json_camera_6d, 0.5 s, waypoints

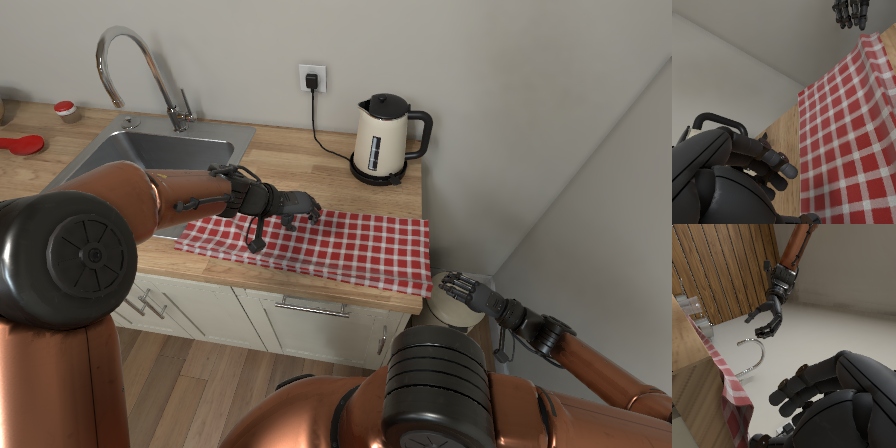R 257 150 727, -62 -16 76, -57 -57 -59, 26, tips 12 20 105, 17 58 106, 3 58 105, -11 59 102. L -72 0 691, 5 45 89, -91 40 -15, 31, tips 13 -17 104, 18 -61 105, 3 -61 105, -11 -61 102. Head -36 52. Camera 687, 0 -61 -79
{"right": {"position": [0.257, 0.150, 0.727], "rotation": [-0.535, 0.802, -0.266, -0.568, -0.575, -0.589], "gripper": 0.026, "thumb": [0.012, 0.020, 0.105], "index": [0.017, 0.058, 0.106], "middle": [0.003, 0.058, 0.105], "ring": [-0.011, 0.059, 0.102]}, "left": {"position": [-0.072, 0.000, 0.691], "rotation": [0.420, 0.799, -0.430, -0.906, 0.395, -0.150], "gripper": 0.031, "thumb": [0.013, -0.017, 0.104], "index": [0.018, -0.061, 0.105], "middle": [0.003, -0.061, 0.105], "ring": [-0.011, -0.061, 0.102]}, "head": [-0.626, 0.910]}

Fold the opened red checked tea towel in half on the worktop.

{"right": {"position": [0.235, 0.144, 0.730], "rotation": [-0.536, 0.801, -0.266, -0.568, -0.576, -0.588], "gripper": 0.025, "thumb": [0.012, 0.020, 0.105], "index": [0.017, 0.058, 0.106], "middle": [0.004, 0.058, 0.105], "ring": [-0.011, 0.058, 0.102]}, "left": {"position": [-0.222, 0.001, 0.712], "rotation": [0.788, 0.531, -0.310, -0.614, 0.714, -0.336], "gripper": 0.028, "thumb": [0.012, -0.019, 0.104], "index": [0.018, -0.059, 0.105], "middle": [0.003, -0.060, 0.105], "ring": [-0.011, -0.061, 0.102]}, "head": [-0.626, 0.910]}
